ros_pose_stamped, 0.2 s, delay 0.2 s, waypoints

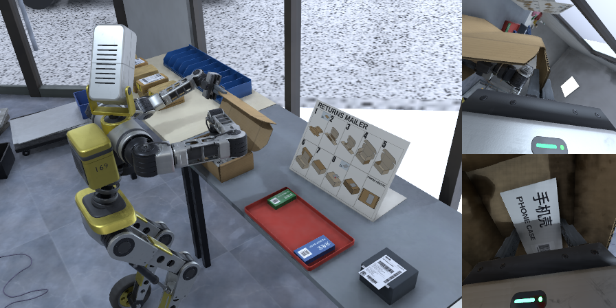R 429 -20 817, 0 0 -100, -100 0 0, 78. L 547 113 1035, 0 -100 0, 39 0 92, 2. Base. Camera -350 -1436 1948, 42 71 -57, 83 -55 -7
right_pose: {position: {x: 0.4286, y: -0.0202, z: 0.8174}, orientation: {x: 0.707, y: -0.707, z: -0.001, w: 0.000}}
right_gripper: {position: 0.0781}
left_pose: {position: {x: 0.5472, y: 0.1127, z: 1.0351}, orientation: {x: 0.692, y: 0.139, z: -0.142, w: 0.694}}
left_gripper: {position: 0.0023}
base: {forward: 0.0000, left: 0.0000, turn_left: 0.000}

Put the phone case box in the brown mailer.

right_pose: {position: {x: 0.4287, y: -0.0204, z: 0.8177}, orientation: {x: 0.707, y: -0.707, z: 0.000, w: 0.000}}
right_gripper: {position: 0.0961}
left_pose: {position: {x: 0.5476, y: 0.1134, z: 1.0343}, orientation: {x: 0.692, y: 0.139, z: -0.142, w: 0.694}}
left_gripper: {position: 0.0000}
